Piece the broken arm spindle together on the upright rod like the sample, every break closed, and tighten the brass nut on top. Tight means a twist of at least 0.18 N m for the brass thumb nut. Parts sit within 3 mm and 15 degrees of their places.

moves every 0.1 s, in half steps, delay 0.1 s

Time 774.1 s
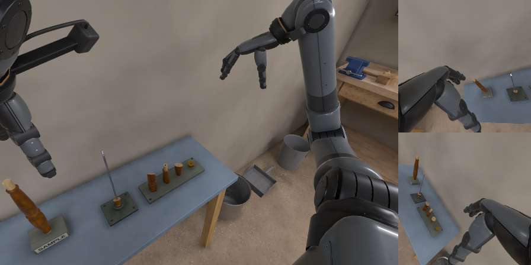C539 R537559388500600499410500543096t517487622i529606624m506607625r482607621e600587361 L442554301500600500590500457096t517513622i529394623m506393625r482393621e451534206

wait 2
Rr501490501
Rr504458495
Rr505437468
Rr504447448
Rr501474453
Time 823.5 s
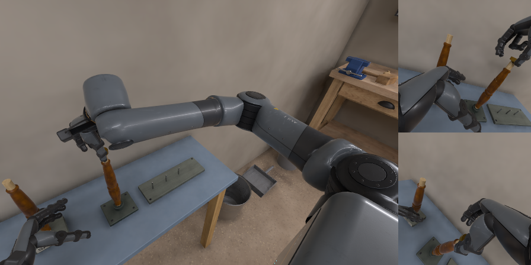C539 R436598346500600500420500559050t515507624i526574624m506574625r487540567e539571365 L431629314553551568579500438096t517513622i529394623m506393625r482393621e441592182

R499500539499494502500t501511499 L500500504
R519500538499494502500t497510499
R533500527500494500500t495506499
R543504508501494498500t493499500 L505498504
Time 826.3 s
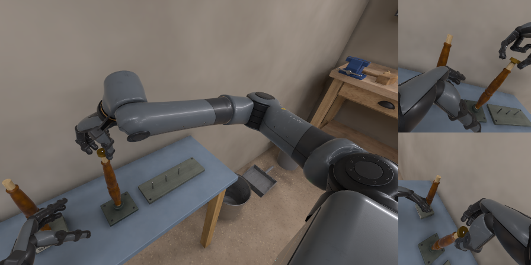C539 R442599346500600499407500537041t516517624i526574624m506574625r487540567e548572369 L431629315553551568579500438096t517513622i529394623m506393625r482393621e441592182

R464500487500494500500e472492489
R456502499500494500500t502509499e470488488
R460500518500492500500t501512499
R474500534500492500500t499511499
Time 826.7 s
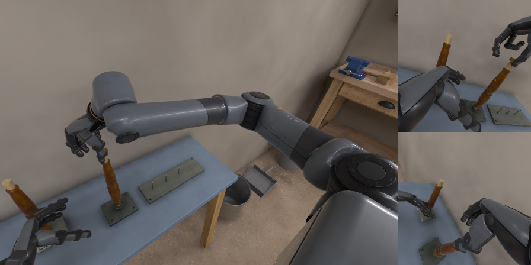C539 R435599344500600499406500534043t519514624i526574624m506574625r487540567e542571367 L431629315553551568579500439096t517513622i529394623m506393625r482393621e441592182

R496500540501494503500t498507499 L501500503
R517500535501494503500t497503499
R532498517500492500500t498499500
R540500499500492500500t497495501
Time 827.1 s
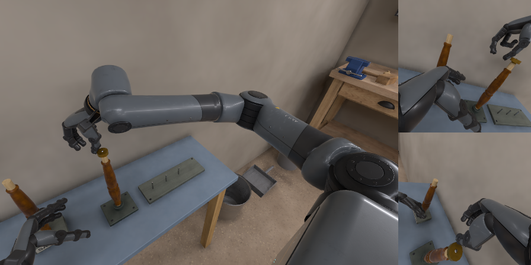C539 R433599351499600499404500529030t519527622i526574624m506574625r487540567e543571367 L430629315553551568579500439096t517513622i529394623m506393625r482393621e441592182

R539502483500492500500t498491502
R528502465500492500500t500489502
R508500457500492500500t502489502
R485498453498492499500t505492501
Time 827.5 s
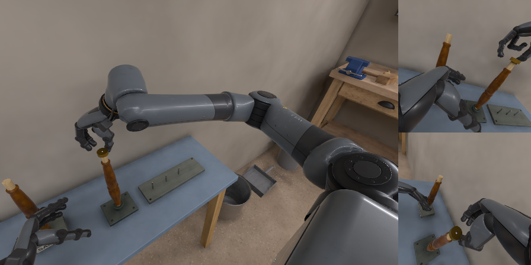C539 R441599350499600500403499524034t512523623i526574624m506574625r487540567e549572369 L431629315553551568579500438096t517513622i529394623m506393625r482393621e441592182

R468496465498494499500t507498501 L496500494
R456498485500494500500t507504500
R458498509500494500500t505509500
R472500526500492500500t502512499
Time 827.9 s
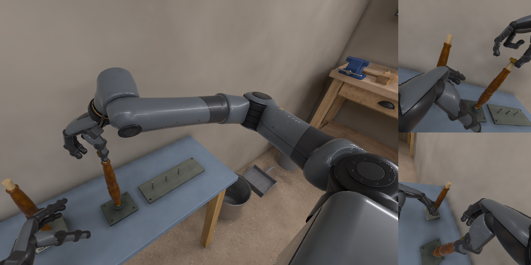C539 R434599343500600499402500518047t519510624i526574624m506574625r487540567e542571366 L430629314553551568579500438096t517513622i529394623m506393625r482393621e441592182

R484496532502486501500t499510499 L502500505
R494484526501476503500t496507499
R513476511499466502500t496502500
R538476496500462500500t497499500
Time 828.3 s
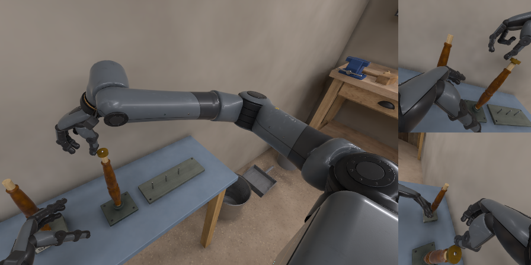C539 R431597348500600499400500507036t520521623i526574624m506574625r487540567e541570366 L430629315553551568579500439096t517513622i529394623m506393625r482393621e441592182

R553482486500462500500t498497500e544492519
R558492481500462500500e547496518 L501500498
R546498487500456500500e529508509
R521500494499446497500e496508498
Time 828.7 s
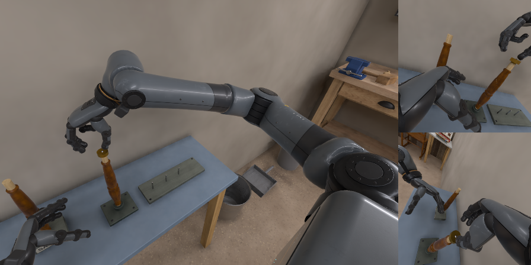C539 R441594346499600500402499479037t517521623i526574624m506574625r487540567e549569370 L431629315553551568579500438096t517513622i529394623m506393625r482393621e441592182

R502502501499432497500e469500490
R497500501499418497500
R498498499500408500500
R501500498500406500500
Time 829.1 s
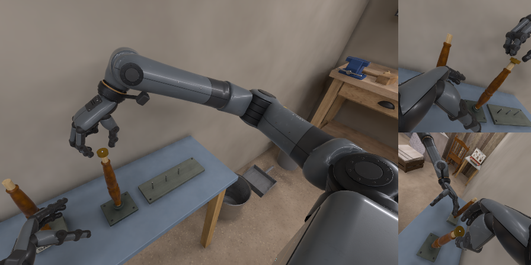C539 R444594346501600500424500435038t516520623i526574624m506574625r487540567e545570368 L430629315553551568579500438096t517513622i529394623m506393625r482393621e441592182

R500500500500412500500
R498500499500424500500
R500500500501448498500
R500500500501476498500
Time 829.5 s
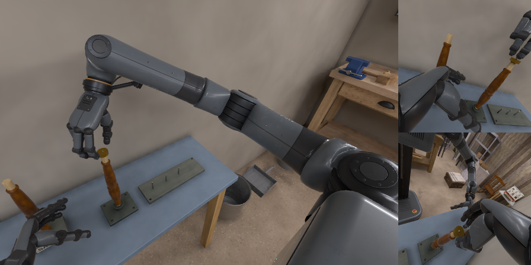C539 R444594346500600499479499402038t516520623i526574624m506574625r487540567e530567359 L430629315553551568579500439096t517513622i529394623m506393625r482393621e441592182

R502500501
hold
hold
hold
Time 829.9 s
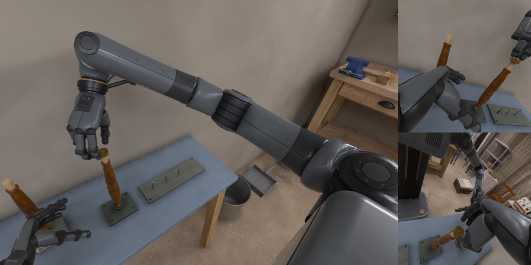C539 R444594346501600499490499401038t516520623i526574624m506574625r487540567e526566357 L431629315553551568579500438096t517513622i529394623m506393625r482393621e441592182

R501510498500502500500t500502500i500498500m500497500
R503520499500504500500t500505500i500496500m500495500
R503522499500506500500m500495500
R502514501500506500500t500504500i500496500m500495500
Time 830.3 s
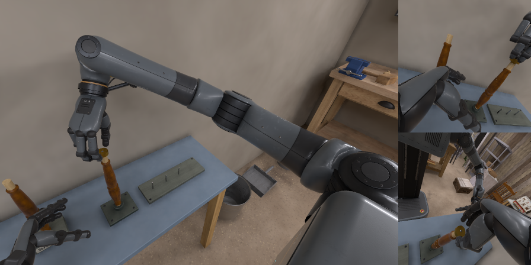C539 R444596346501600499488499401034t517521623i526572624m506572625r487540567e527567357 L430629315553551568579500438096t517513622i529394623m506393625r482393621e441592182

R502508501t500499500i500496500m500495500
Ri500496500m500495500
R500500500i500496500m500495500
Ri500496500m500495500
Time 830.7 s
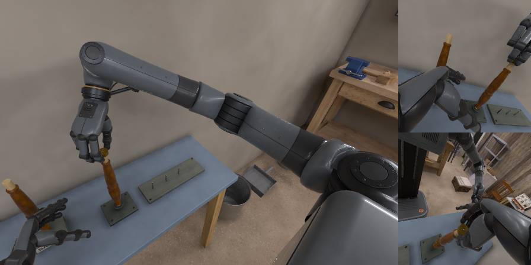C539 R444598346501600499485500401027t516523623i525567624m506565625r487540567e528569358 L431629315553551568579500438096t517513622i529394623m506393625r482393621e441592182

Ri500496500m500495500
R500500500500506500500i500496500m500494499
R500500500500528500500i500496500m500500499
R502500501500554500500t500501500i500501500m500499499e556512536
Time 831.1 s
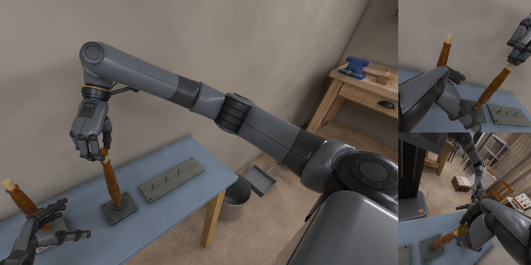C539 R444598346501600499484499401023t516522623i525563624m506560625r487540567e529569359 L430629315553551568579500438096t517513622i529394623m506393625r482393621e441592182

R503500504502580501500t501514497i500495498m500494497r500500499
R501500503500596500500t503527493i499489496m500487495r500500497
R502500501500602500500t504535487i499483493m500481491
R502500501499602502500t505532488r500500497
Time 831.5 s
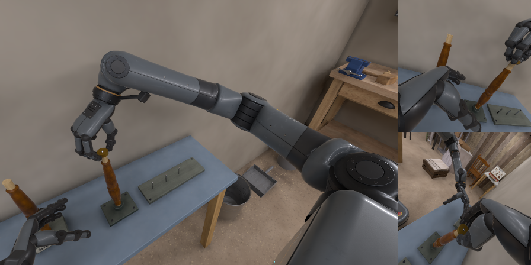C539 R444598346501600500435501424019t516526623i525562624m506561624r487540565e542572367 L431629315553551568579500438096t517513622i529394623m506393625r482393621e441592182

R502500501499602502500t505532487i499482493m500480490r500500497
R502498501499604502500
R503498499500604500500r500500497
R504500497500602500500r500500497
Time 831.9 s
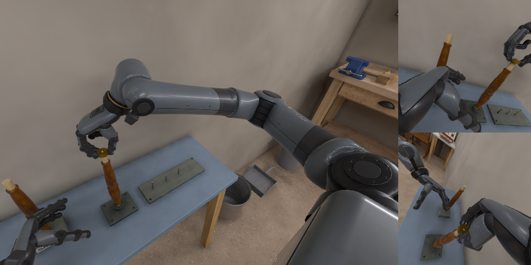C539 R444598346501600499401500490017t516527623i525562624m506560625r487540562e552571371 L430629315553551568579500438096t517513622i529394623m506393625r482393621e441592182

R501500498502604501500
R501500498502604501500r500501497
R501500498500604500500e430486470
R501500498500604500500
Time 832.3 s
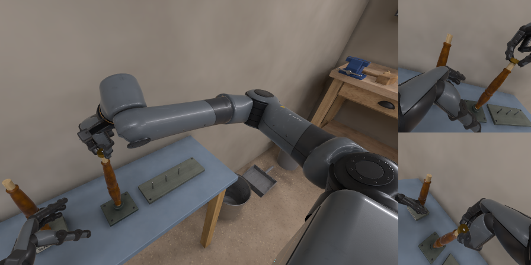C539 R443598346499600499421500562017t515528623i525562624m506560625r487541559e545570368 L431629315553551568579500438096t517513622i529394623m506393625r482393621e441592182

R502500496501604498500r500501499e427454458
R502500496501604498500e433418454
R502500496501604498500e436408444
R502500496501604498500e436414431
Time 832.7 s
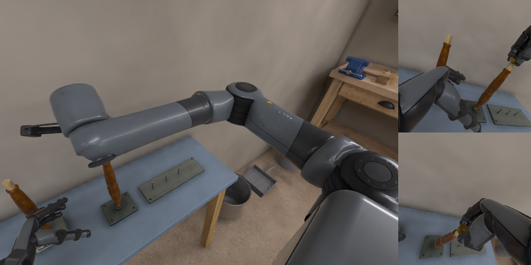C539 R443598346499600500496500600017t515528623i525562624m506560625r487542557e527556357 L431629315553551568579500438096t517513622i529394623m506393625r482393621e441592182

R502500496501604498500e438426421
R502498496501596498500t508531488r500501500e445444420
R500498496500562500500e466468446
R502498496
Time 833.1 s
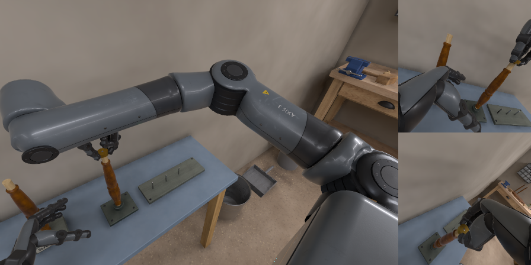C539 R443598347500600501557500582017t514528623i525562624m506560625r486542557e518545344 L431629315553551568579500438096t517513622i529394623m506393625r482393621e441592182

hold
R499498497500502500500
hold
hold
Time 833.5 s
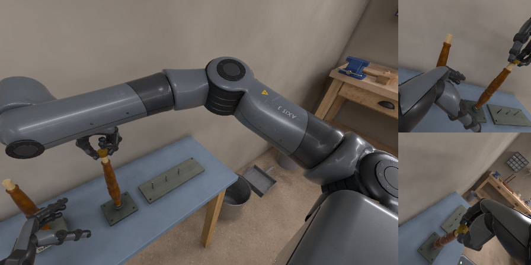C539 R443598347499600501565500576017t516527623i525562624m506560625r486543557e516543342 L431629315553551568579500438096t517513622i529394623m506393625r482393621e441592182

R499498497500498500500t505524492i499486495m500485492e500490496
R499498497500496500500t502509498i500495499m500495498e500488496
R499498497500496500500t500499500i500501500m500501500e503484495
R499500497500492500500t500499500i500501500m500501500e504480495
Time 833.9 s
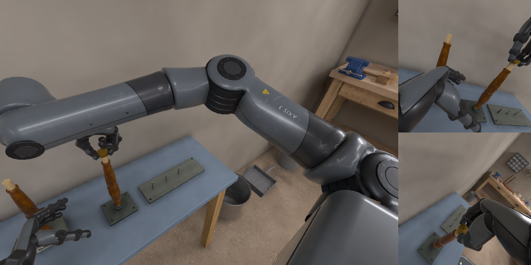C539 R443598347500600501564500577018t516527623i525562624m506560625r486543557e516542342 L431629315553551568579500438096t517513622i529394623m506393625r482393621e441592182

R499500497500468500500t500498500i500501500m500501500e518460500
R498498499500442500500t500498500i500501500m500501500e532442507
R497498501500420500500t500495500i500505500m500506500r500499501e549446524
R497500501498408499500t501493500i501509499m500512498r500499505
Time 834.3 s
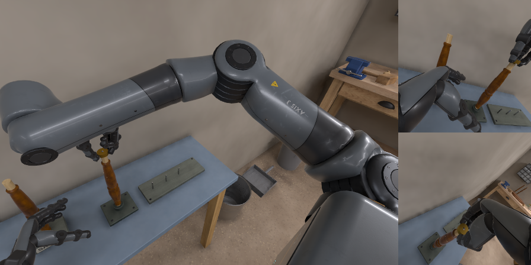C539 R443598346500600501544499590023t516525623i525565625m506564626r486543557e520534342 L431629315553551568579500438096t517513622i529394623m506393625r482393621e441592182

R500502500498402499500t501496500m500512498
R502500501499402502500i500504500m500506499r500499505
R503498499499402502500t500501501m500500501r500499505
R501498498499402502500
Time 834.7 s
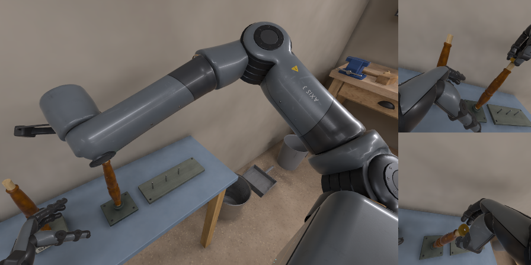C539 R443598346500600500474500597038t516520623i526574624m506575624r487542561e534529352 L430629315553551568579500439096t517513622i529394623m506393625r482393621e441592182

R500498500499400502500r500499504e575514547
R500500500498400499500m500499500
R500500500498402499500
R499498502499404502500e541524525
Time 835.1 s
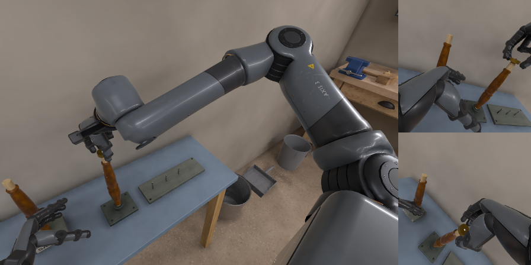C539 R444598345500600500415501553036t516520624i526573625m506573625r487540566e549532362 L431629315553551568579500438096t517513622i529394623m506393625r482393621e441592182

R500498504499408502500
R501498503497414501500
R500500500497422501500e496552518
R499500502497428501500
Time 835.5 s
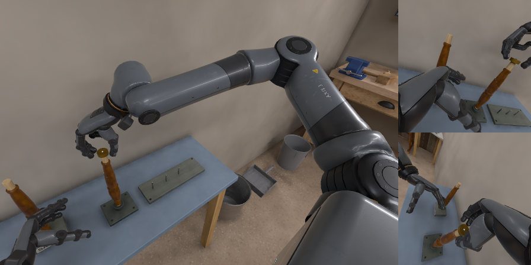C539 R444598345500600500401500487036t516521624i526573625m506573625r487540567e555537367 L431629315553551568579500438096t517513622i529394623m506393625r482393621e441592182

R501502503498448499500
R500500500500476500500
R501498498500494500500
hold
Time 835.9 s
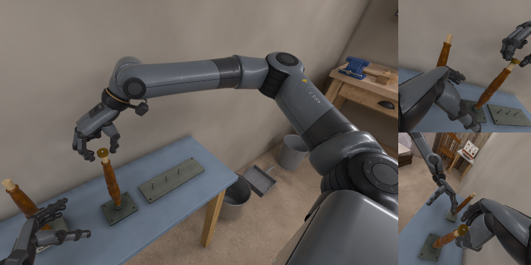C539 R444598345500600499413500452036t516521624i526573625m506573625r487540567e553546368 L430629315553551568579500438096t517513622i529394623m506393625r482393621e441592182

Rt500501500m500499500
R499502502500502500500t500507500i499494500m500493500
R501502503500504500500t500513500i499489500m500488500
R501500503500504500500t500513500i499488500m500487500
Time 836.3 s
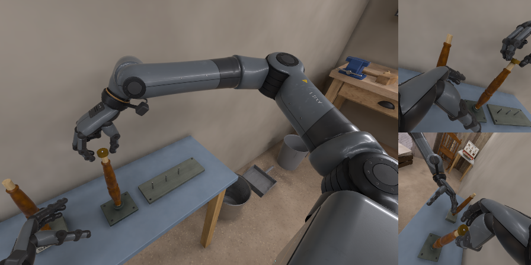C539 R444598345500600499412500452033t517522624i526572625m506571625r487540567e553546369 L431629315553551568579500438096t517513622i529394623m506393625r482393621e441592182

Rt500501499i500497500m500500499
R498500499t501511496i500498498m500498497r500500499
Rt503524490i499492496m500492494r500500497
Rt504535485i499486494m500486493
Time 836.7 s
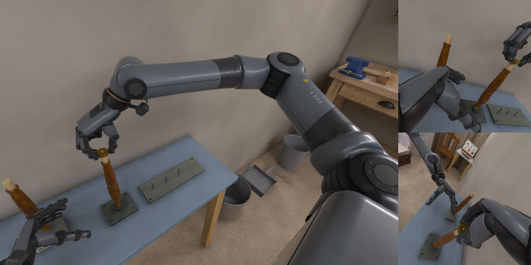C539 R444598346500600499412500453021t517527624i525565624m506564624r487540566e553546369 L431629315553551568579500438096t517513622i529394623m506393625r482393621e441592182

R499498497500502500500r500500497
R497498496500508500500t504533486i499485495m500485494r500500497
R497498496500520500500r500500497
R496498498500530500500r500500497
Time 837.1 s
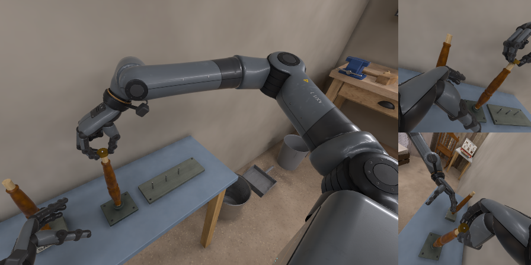C539 R445598346500600499410500456018t516529623i525564624m506564623r487540563e553545369 L431629315553551568579500438096t517513622i529394623m506393625r482393621e441592182

R496498498500538500500r500500497 L498500499
R496498500500542500500
R496498503500542500500t506533486r500501497
R496498503501542503500e503476493
